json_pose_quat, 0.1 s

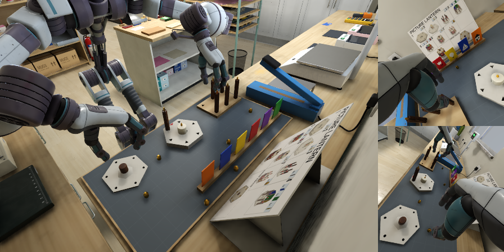R 742 -326 215, 0 0 -100, 17 99 0, 62, tips 21 17 153, 30 99 155, 5 99 155. L 674 129 186, 0 0 -100, -100 7 0, 42, tips 21 -27 154, 30 -89 155, 5 -89 155. Base. Camera 1161 -437 610, -57 49 -66, 70 71 -7
{"right": {"position": [0.742, -0.326, 0.215], "rotation": [0.001, 0.085, 0.996, 0.000], "gripper": 0.062, "thumb": [0.021, 0.017, 0.153], "index": [0.030, 0.099, 0.155], "middle": [0.005, 0.099, 0.155]}, "left": {"position": [0.674, 0.129, 0.186], "rotation": [0.001, -0.683, 0.731, -0.001], "gripper": 0.042, "thumb": [0.021, -0.027, 0.154], "index": [0.030, -0.089, 0.155], "middle": [0.005, -0.089, 0.155]}, "base": [0.000, 0.000, 0.000]}

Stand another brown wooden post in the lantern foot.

{"right": {"position": [0.742, -0.326, 0.214], "rotation": [0.000, 0.085, 0.996, 0.000], "index": [0.030, 0.098, 0.155]}, "left": {"position": [0.681, 0.151, 0.170], "rotation": [0.001, -0.705, 0.710, -0.001], "thumb": [0.021, -0.027, 0.153]}}
